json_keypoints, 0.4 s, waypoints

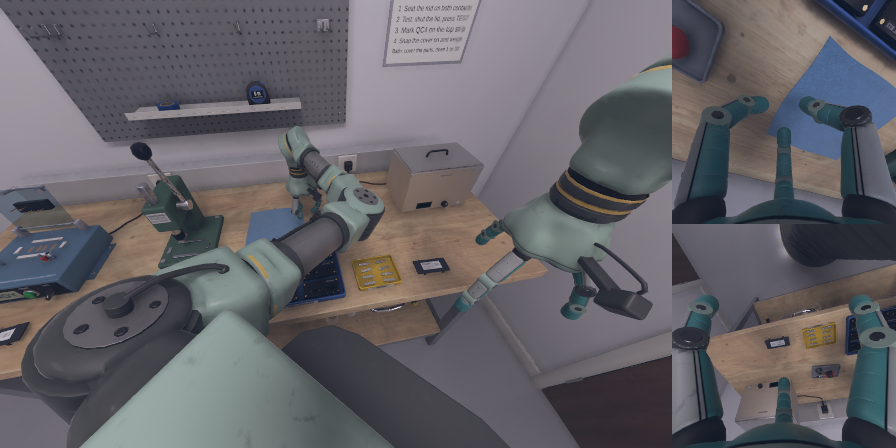R 378 -63 297, 0 0 -100, 0 100 0, 142, tips 0 -82 147, 71 41 147, -71 41 147. L 505 458 77, 0 0 -100, -98 -21 0, 40, tips 0 28 147, 24 -14 147, -24 -14 147. Camera 94 46 597, 57 39 -72, 56 -83 0
{"right": {"points": [378.1, -63.4, 417.2, 377.7, -144.5, 297.3, 377.8, 17.6, 297.1], "thumb": [0.0, -81.8, 146.7], "index": [70.7, 40.8, 146.7], "middle": [-70.7, 40.8, 146.7]}, "left": {"points": [504.9, 457.4, 196.5, 475.4, 451.2, 76.5, 534.1, 463.9, 76.5], "thumb": [0.0, 28.0, 146.7], "index": [24.0, -14.1, 146.9], "middle": [-24.5, -14.1, 147.2]}}

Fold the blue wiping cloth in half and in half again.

{"right": {"points": [377.9, -63.3, 417.1, 377.6, -144.4, 297.2, 377.7, 17.7, 297.1]}, "left": {"points": [500.5, 459.0, 135.1, 470.8, 455.2, 15.1, 530.0, 465.2, 15.2], "thumb": [0.0, 28.1, 146.7], "index": [24.1, -14.1, 146.9], "middle": [-24.6, -14.0, 147.2]}}
